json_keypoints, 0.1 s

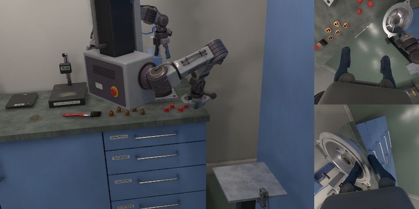R 409 -89 78, 34 35 -87, -61 -63 -49, 7. L 357 93 327, 0 0 -100, 0 -100 0, 72. Base. Camera -940 -1257 850, 62 68 -39, 72 -69 -5
{"right": {"points": [368.1, -131.1, 182.6, 417.5, -80.8, 84.6, 401.1, -97.8, 71.4]}, "left": {"points": [356.7, 92.9, 447.3, 356.8, 46.7, 327.4, 356.7, 138.7, 327.3]}, "base": [0.0, 0.0, 0.000]}

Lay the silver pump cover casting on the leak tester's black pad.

{"right": {"points": [365.6, -133.9, 184.7, 414.6, -84.3, 86.5, 402.7, -96.7, 76.4]}, "left": {"points": [356.5, 92.0, 447.2, 356.5, 46.0, 327.2, 356.5, 138.0, 327.2]}, "base": [14.0, 52.5, 0.091]}
